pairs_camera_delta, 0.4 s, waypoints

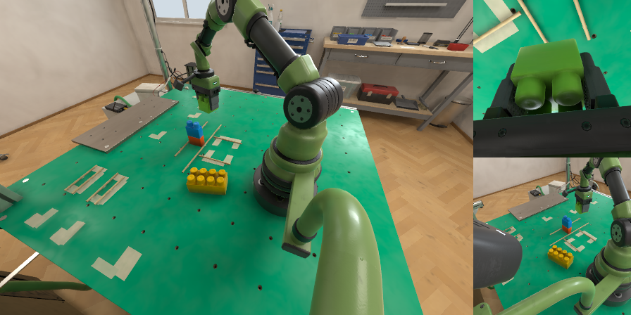R -110 -210 614, 1 71 70, -78 -44 45, 55. Camera 409, 0 -71 -71

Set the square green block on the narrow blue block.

position x=-34 y=+39 z=-57 rotation rx=-0.2 ry=-11.7 rz=-10.8 grip=-10
